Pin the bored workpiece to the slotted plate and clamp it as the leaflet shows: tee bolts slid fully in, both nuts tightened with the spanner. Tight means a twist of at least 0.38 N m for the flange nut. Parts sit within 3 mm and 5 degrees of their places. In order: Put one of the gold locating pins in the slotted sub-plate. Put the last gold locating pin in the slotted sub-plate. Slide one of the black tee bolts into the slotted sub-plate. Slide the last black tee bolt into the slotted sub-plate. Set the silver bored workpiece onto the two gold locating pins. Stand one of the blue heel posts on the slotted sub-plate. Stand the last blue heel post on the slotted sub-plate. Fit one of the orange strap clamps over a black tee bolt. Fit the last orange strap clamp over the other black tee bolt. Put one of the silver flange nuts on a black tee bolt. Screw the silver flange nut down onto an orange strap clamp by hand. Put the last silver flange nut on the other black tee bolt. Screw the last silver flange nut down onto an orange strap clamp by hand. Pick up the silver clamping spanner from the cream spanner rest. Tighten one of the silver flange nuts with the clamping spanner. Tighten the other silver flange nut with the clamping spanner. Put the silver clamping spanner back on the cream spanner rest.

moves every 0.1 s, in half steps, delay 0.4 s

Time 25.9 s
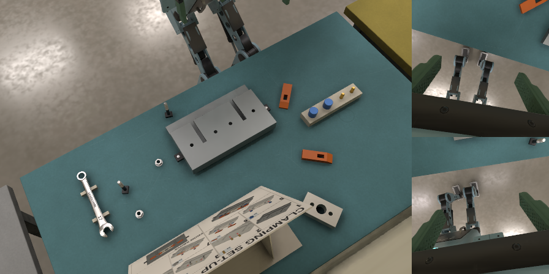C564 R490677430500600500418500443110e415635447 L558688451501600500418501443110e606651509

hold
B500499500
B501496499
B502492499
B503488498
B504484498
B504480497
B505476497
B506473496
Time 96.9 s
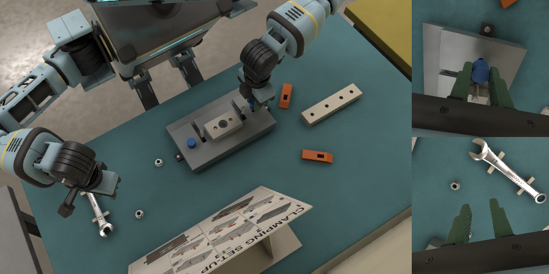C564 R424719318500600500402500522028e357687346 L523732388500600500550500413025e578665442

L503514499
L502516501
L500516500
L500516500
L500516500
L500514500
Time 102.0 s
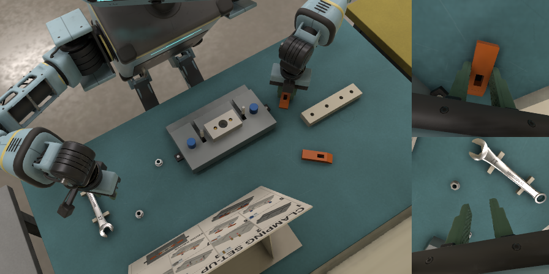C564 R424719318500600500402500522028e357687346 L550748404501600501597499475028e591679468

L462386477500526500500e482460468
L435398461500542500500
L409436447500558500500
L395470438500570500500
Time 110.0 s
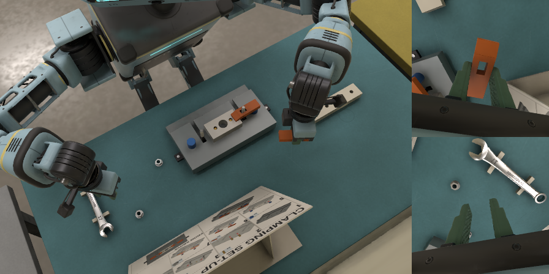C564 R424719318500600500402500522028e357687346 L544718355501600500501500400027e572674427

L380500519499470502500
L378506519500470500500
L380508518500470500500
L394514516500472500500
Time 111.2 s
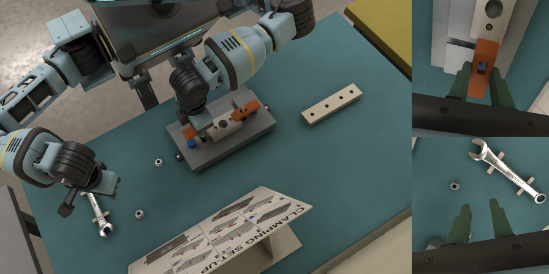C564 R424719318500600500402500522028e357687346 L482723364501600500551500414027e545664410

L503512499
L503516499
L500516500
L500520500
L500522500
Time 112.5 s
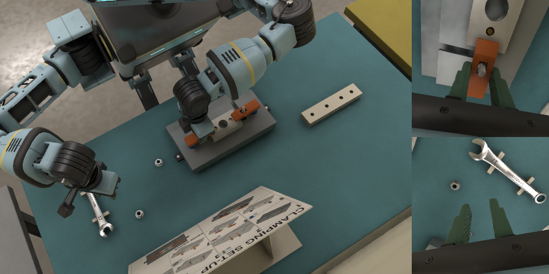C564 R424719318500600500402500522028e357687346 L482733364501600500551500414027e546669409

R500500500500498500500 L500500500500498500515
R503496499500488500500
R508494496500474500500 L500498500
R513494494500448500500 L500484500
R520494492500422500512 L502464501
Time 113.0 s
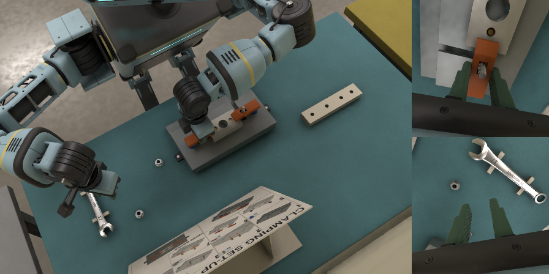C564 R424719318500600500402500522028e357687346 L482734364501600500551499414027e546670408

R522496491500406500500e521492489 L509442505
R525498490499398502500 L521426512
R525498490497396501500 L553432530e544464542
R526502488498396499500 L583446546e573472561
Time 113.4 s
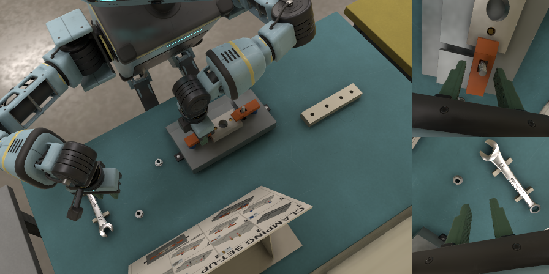C564 R426718317500600500400500493031e358687345 L482731364501600500552500415042e546669409

R528510489500396500500 L603466557e589488571
R527522491500396500500 L609480562e590500578
R525542490500400500500 L609488562e588506586
R521564491499408502500 L611496562e582514590
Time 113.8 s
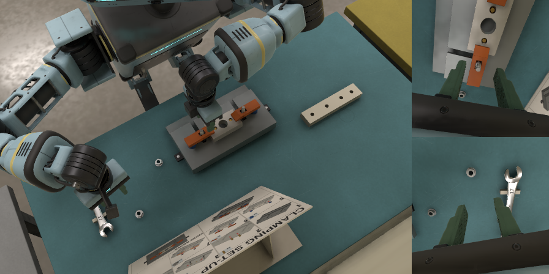C564 R432717315500600500432500426040e363686343 L490717369501600500552499415042e550662414

R515588493500430500500 L611500562e574520594
R510598495500458500500 L611502562e566526597
R503580497498482499500 L611500562e559530601
R500548500498494499500 L612500561e551534604
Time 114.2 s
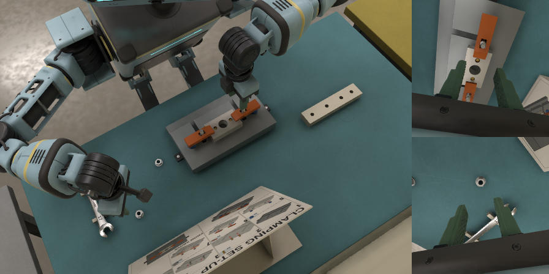C564 R437724313500600500501500400040e368688340 L513713382500600499552499415042e569661432

R499522502 L611502562e541538603
L611502562e531538601
L611504562e523538600
L609508562e515540593
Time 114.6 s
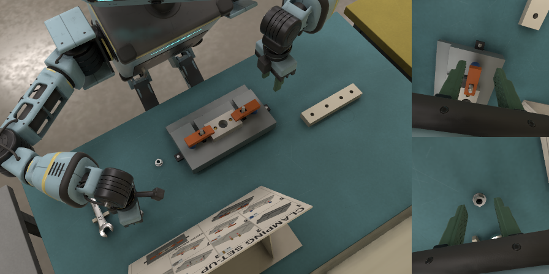C564 R439742312500600500529500404040e368695339 L538713396500600500552499415042e584667453

L606514559e508538588
L596520552
L566524535
L535526520
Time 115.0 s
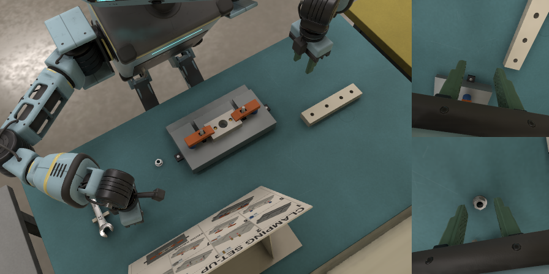C564 R439744312500600500529500404040e368696340 L561713409500600500552500415042e591675476

L512516507
hold
hold
hold
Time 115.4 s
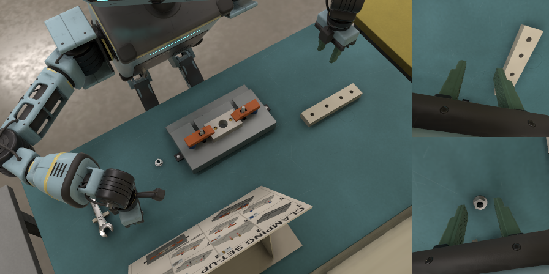C564 R439744312500600500529500404040e368696340 L578718419500600500552500415042e592683492

hold
L501500498
hold
L501500498
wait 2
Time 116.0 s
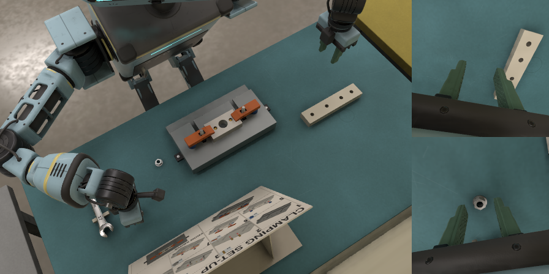C564 R439744312500600500529500404040e368696340 L579719420501600500552500415042e592684493

hold
R500508500500508500500
R500516500500516500500
R500520500500518500500
R499518502500518500500
hold
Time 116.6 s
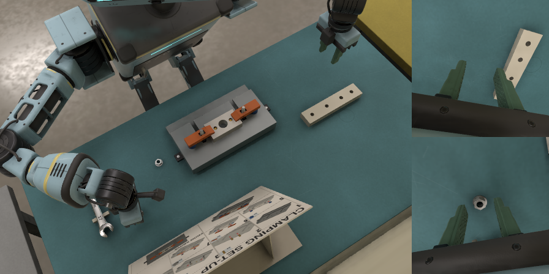C564 R439744312500600500528500404040e368696340 L579719419501600500552500415042e592684493

R500504500
hold
R500500500500500500472
hold
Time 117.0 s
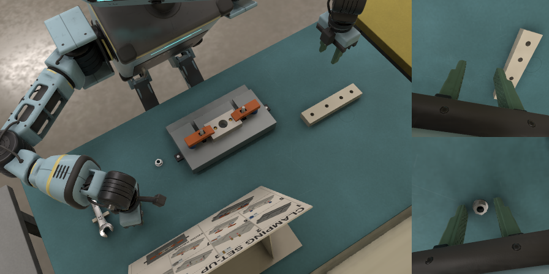C564 R439748312499600500515500401040e367697340 L579719419501600500552500415042e592684493

hold
hold
hold
hold
hold
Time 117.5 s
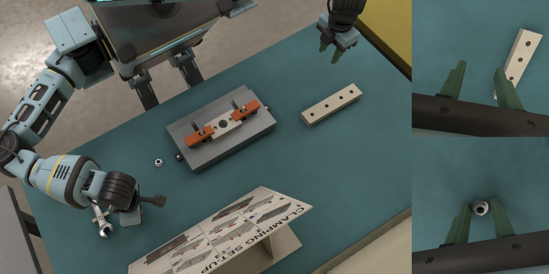C564 R439748312499600500515500401023e367697340 L579719419501600500552500415042e592684493

hold
R500484500
R500462500
R507430505500494500500
R516406514500484500500
R535398532500464500500
R552406549500444500500e547458488
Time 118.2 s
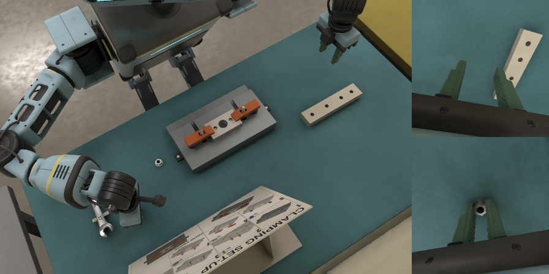C564 R439747312499600500515500401016e367697340 L579719419501600500552500415042e592684493

R570428564499426502500e559460484
R582450573499416502500e571452486
R590470580502408501500e577458488 L500500500
R591480583502404501500e585472489
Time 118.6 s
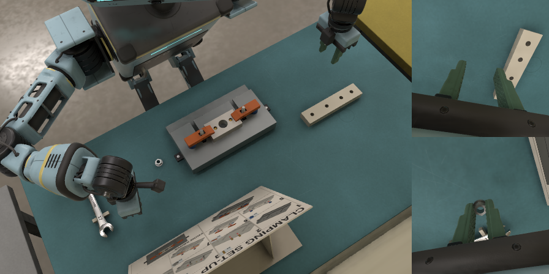C564 R443728315500600500529500404016e371691338 L579719419501600500552500415042e592684493

R592492585500402500500e588478492
R592498585501402498500e590474499
R594500586502402501500e599478504
R595500584500404500500e608494508
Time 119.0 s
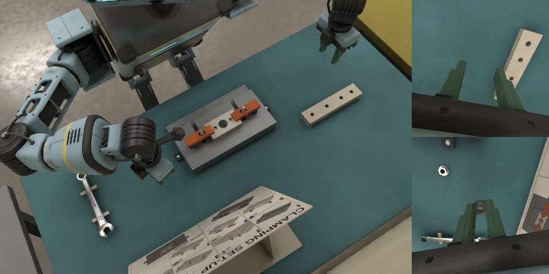C564 R460716331499600500579500438016e386682335 L579719419501600500552500415042e592684493

R595502584501404498500e608500514
R593502583501402498500e607500522
R593504583501402498500
R591508583500404500500
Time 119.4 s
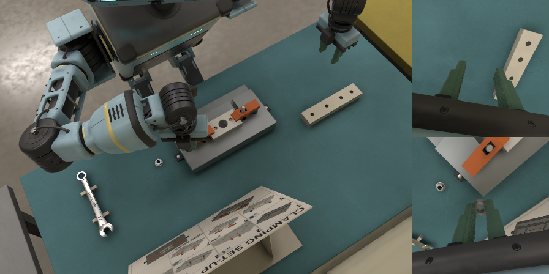C564 R480715350499600500600501508016e407676335 L579719419501600500552500415042e592684493

R583516575500412500500
R572524565501424498500e577510539
R545528540501454498500e543514522
R518526515501480498500e515516506
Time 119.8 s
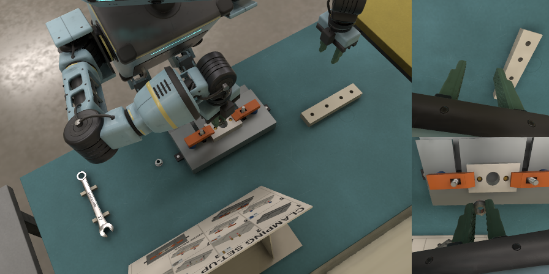C564 R500715368500600500569500573016e431677340 L579719419501600500552500415042e592684493

R504518501
hold
hold
hold
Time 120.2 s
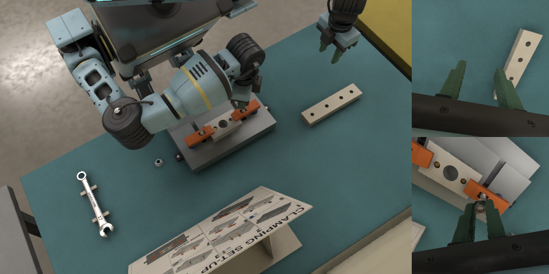C564 R515720382499600500522500597016e448680348 L579719419501600500552500415042e592684493

R498506499
R498512499
R500514500
R500514500
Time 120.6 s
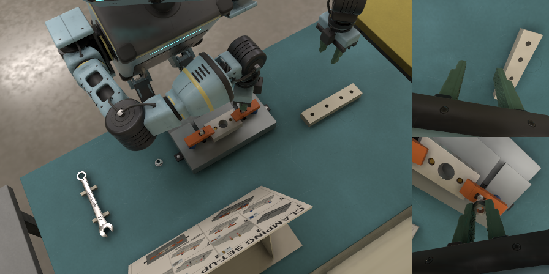C564 R516722382500600500520500598016e448681348 L579719419501600500552500415042e592684493

R500514500
R500514500
R500514500
R500512500
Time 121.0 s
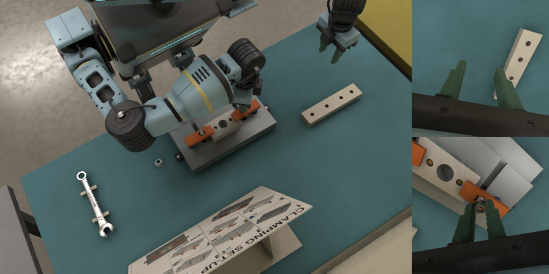C564 R515725382500600500520500598016e448682348 L579719419501600500552500415042e592684493

hold
R500502500
hold
hold
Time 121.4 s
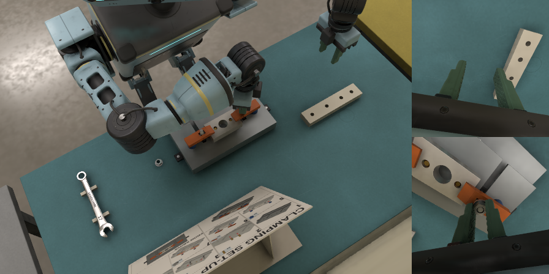C564 R515728382500600500520500598016e448684347 L579719419501600500552500415042e592684493

R500502500500548500500
R501502498500596500500e497488501
R501502498500616500500
R501502498499618502500e496486500
R501502498499616502500
R500502500500614500500e499480504
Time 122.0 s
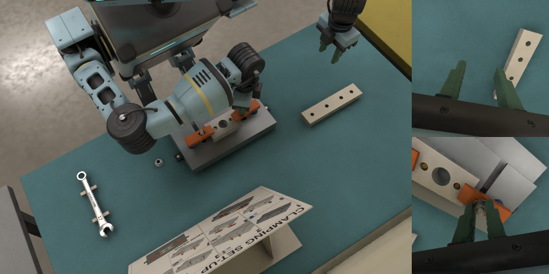C564 R515728382500600500533500595016e448685347 L579719419501600500552500415042e592684493

R500502500500616500500
R500502500500616500500
R500502500500616500500e497482503
R498502499500616500500
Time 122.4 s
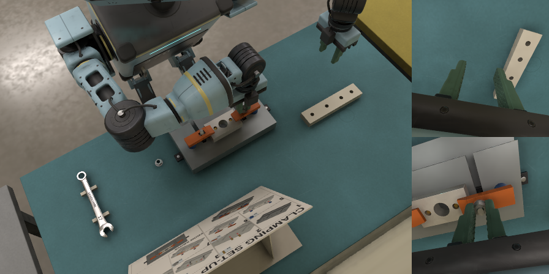C564 R515728382500600500593500537016e447682348 L579719419501600500552500415042e592684493

R498502499500616500500e496476505
R500504500499616502500
R500504500499616502500
R498504499500616500500e496480505
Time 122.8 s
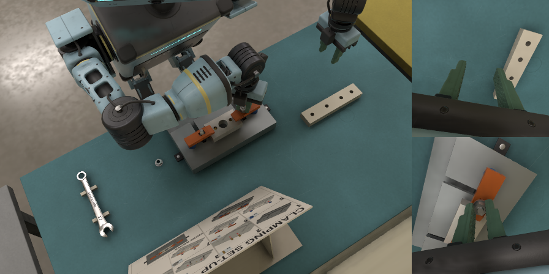C564 R516728382500600500588500453016e446678348 L579719419501600500552500415042e592684493

R498504499500616500500
R498504499500616500500e499478508
R500504500499616502500e498470512
R500504500499616502500
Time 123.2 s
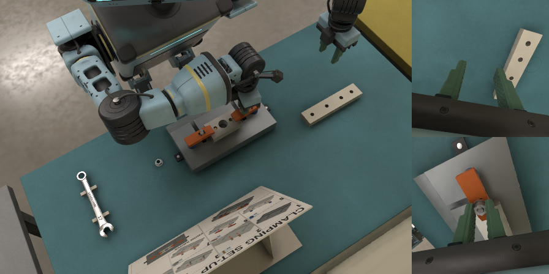C564 R516728382500600500521500402016e446673349 L579719419501600500552500415042e592684493

R498504499500616500500
R498504499500616500500e498474512
R498504499500616500500
R500504500499616502500e501468520
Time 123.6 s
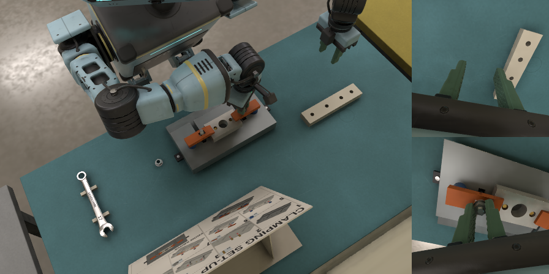C564 R516728382500600500439500421016e445668351 L579719419501600500552500415042e592684493

R498504499499616502500
R498504499499608502500
R498504499497568501500
R498504499499516502510
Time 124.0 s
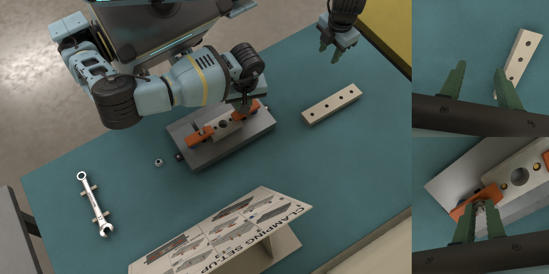C564 R516728382500600500400500495016e445662354 L579719419501600500552500415042e592684493

R500502500500454500500e501508496
R500500500500406500500
R500500500500386500500
R500500500500384500500e502528484
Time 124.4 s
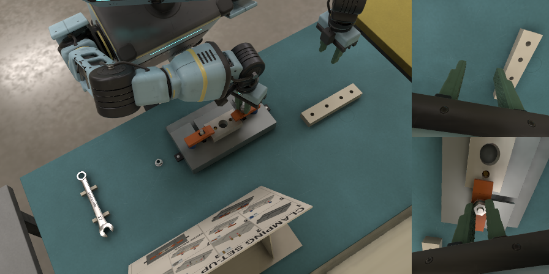C564 R516728382500600500422500562016e445657357 L579719419501600500552500415042e592684493

R500500500500384500500
R502498501500382500500e502526488
R500500500500382500500
R500500500500384500500e502528488
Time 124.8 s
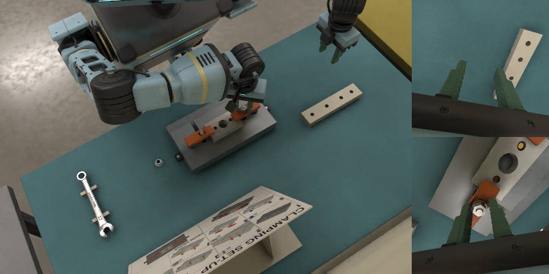C564 R515728382500600500401500512026e445661354 L579719419501600500552500415042e592684493

R500500500500384500500
R502500501500382500500e507524494
R500500500500382500500
R500500500500384500500e504520495
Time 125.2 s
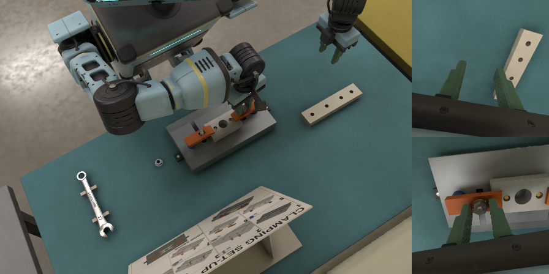C564 R515728382500600500427500431026e445667351 L579719419501600500552500415042e592684493

R500500500500384500500
R500500500500382500500e505516498
R500500500500384500500
R500500500500384500500
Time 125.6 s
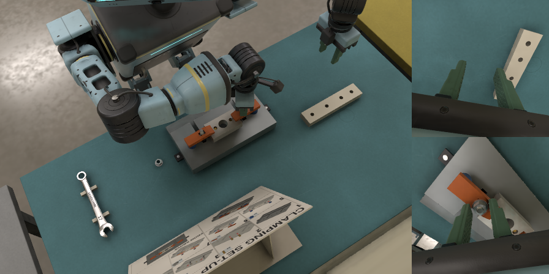C564 R516728382500600500506500400026e446673349 L579719419501600500552500415042e592684493

R500500500500382500500e501516496
R500500500500384500500
R500500500500384500500
R502502501500384500500e501512498
